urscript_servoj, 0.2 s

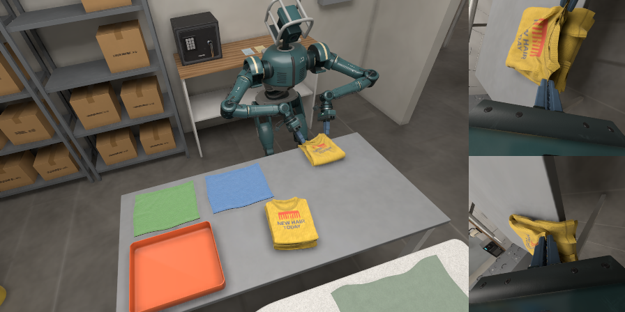R joints 74 45 -96 126 -152 62 5, 465 -77 845, 64 31 -70, -75 10 -65, 4. L joints 69 44 -93 129 -156 68 7, 448 78 844, 66 -28 -70, -74 -13 -66, 2. Torso joints 325. Base. Camera 1484 -670 1818, -72 14 -68, 27 96 -9
servoj([1.2943, 0.7809, -1.6751, 2.1929, -2.6561, 1.0780, 0.0958]) # right
rq_move(246) # right
servoj([1.2076, 0.7767, -1.6158, 2.2535, -2.7212, 1.1923, 0.1247]) # left
rq_move(250) # left
set_torso([0.325])
set_base([0.000, 0.000, 0.0000])

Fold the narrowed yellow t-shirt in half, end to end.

servoj([1.2543, 0.7827, -1.6853, 2.2030, -2.7594, 1.0784, 0.1292]) # right
rq_move(255) # right
servoj([1.1710, 0.7737, -1.6311, 2.2626, -2.8171, 1.2041, 0.1570]) # left
rq_move(255) # left
